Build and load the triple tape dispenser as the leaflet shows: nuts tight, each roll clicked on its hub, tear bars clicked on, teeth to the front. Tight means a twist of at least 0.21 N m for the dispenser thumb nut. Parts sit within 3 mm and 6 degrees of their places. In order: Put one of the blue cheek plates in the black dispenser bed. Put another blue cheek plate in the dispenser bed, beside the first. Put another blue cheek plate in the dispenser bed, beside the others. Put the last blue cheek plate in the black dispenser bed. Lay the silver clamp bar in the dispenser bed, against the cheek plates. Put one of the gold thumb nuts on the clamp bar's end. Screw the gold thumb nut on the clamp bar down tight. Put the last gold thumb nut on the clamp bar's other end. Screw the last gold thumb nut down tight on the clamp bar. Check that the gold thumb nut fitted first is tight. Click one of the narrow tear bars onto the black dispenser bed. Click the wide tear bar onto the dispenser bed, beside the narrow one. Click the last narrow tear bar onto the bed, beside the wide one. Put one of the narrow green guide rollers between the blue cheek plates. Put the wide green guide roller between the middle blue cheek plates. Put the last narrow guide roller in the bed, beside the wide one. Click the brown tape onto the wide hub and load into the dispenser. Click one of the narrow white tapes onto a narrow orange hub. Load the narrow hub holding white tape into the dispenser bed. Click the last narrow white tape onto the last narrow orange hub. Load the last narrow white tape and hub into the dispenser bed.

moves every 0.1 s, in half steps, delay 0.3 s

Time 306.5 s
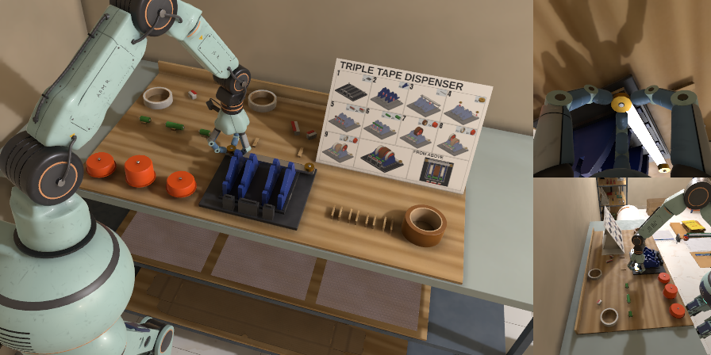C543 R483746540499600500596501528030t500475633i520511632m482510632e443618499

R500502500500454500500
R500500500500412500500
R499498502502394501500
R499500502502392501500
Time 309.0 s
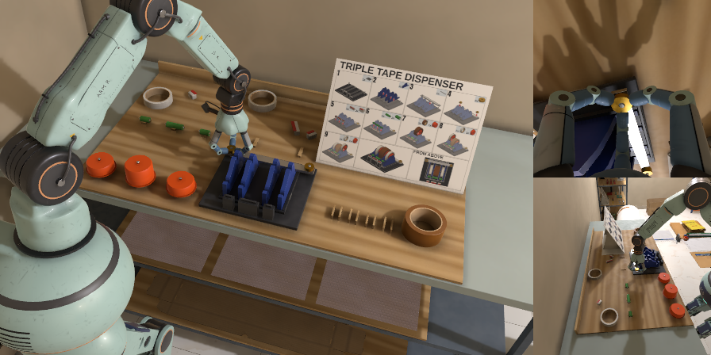C543 R483746540499600499593501537022t500480632i517509631m486509631e443618499

hold
hold
hold
hold
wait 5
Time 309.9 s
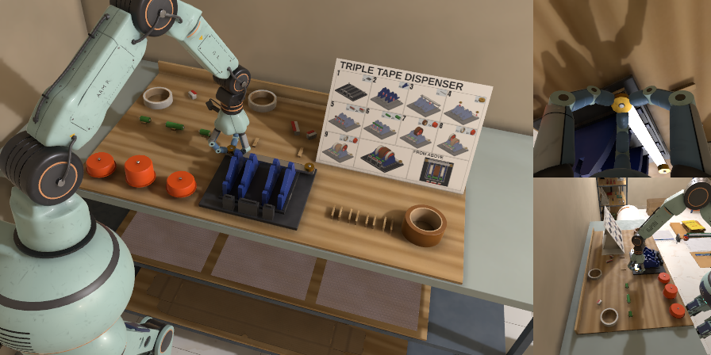C543 R483746540499600499596501528022t500480632i517509632m486509632e443618499

hold
hold
Ri487495493
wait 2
Rt500506497i492497496m507496496
Rt500501499i498499499m502499499
Rt500498500i501500500m499501500
Rt500496500i503501500m497502500
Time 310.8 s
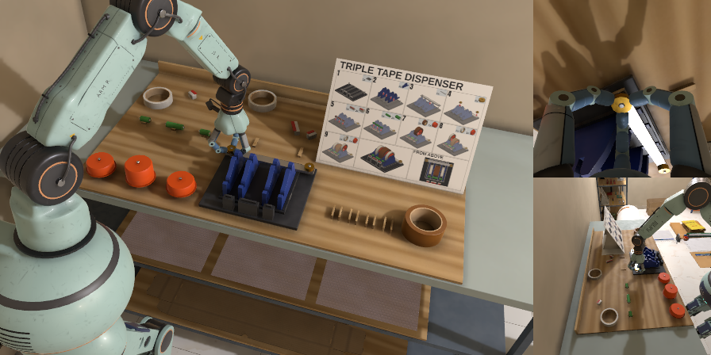C543 R483746540499600499596501528022t500480632i517509632m485509632e443618499

Rt500496500i504502500m496502500
Rt500497500
R500500500t500499500m496502500
Ri501501500
Rm497501500
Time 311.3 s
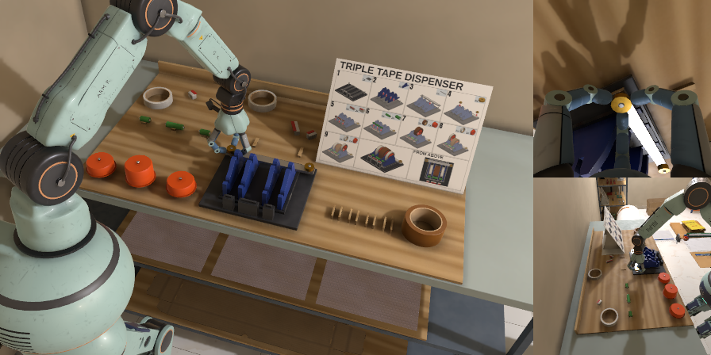C543 R483746540499600499596501528030t500475633i520511632m482511632e443618499

hold
R500500500500486500500
R500500500500446500500
R500500500502408501500
